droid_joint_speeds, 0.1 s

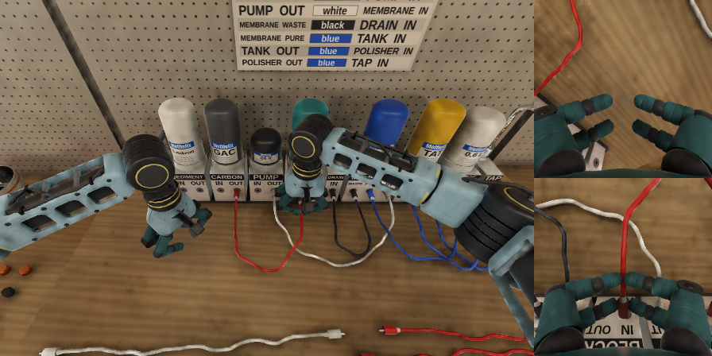R joints 73 24 -77 85 73 -94 -32, 513 -82 78, 2 0 -100, 1 100 0, 2, tips 19 -9 109, 19 9 109, -19 13 108, -19 -13 109. L joints 64 51 -68 117 76 -98 22, 420 179 95, 0 -1 -100, -77 64 -1, 22, tips 19 19 109, 19 -19 109, -19 -19 109, -19 19 110. Torso joints 705. Base. Head 0 45. Camera 136 1 568, 71 0 -71, 0 -100 0

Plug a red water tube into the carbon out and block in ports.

[-0.02, -0.07, -0.02, -0.12, -0.03, 0.05, -0.04, 1.00, 0.000, 0.000, 0.000, 0.000, 0.000, 0.000, 0.000, 0.000, 0.000, 0.000, 0.000, 0.000, -0.10, 0.40, 0.01, 0.28, 0.07, 0.16, 0.53, 0.81, 0.000, -0.010, 0.000, 0.000, 0.000, 0.000, 0.000, 0.000, 0.000, 0.000, -0.011, 0.001, -0.001, 0.000, 0.000, 0.00, 0.00, 0.00]
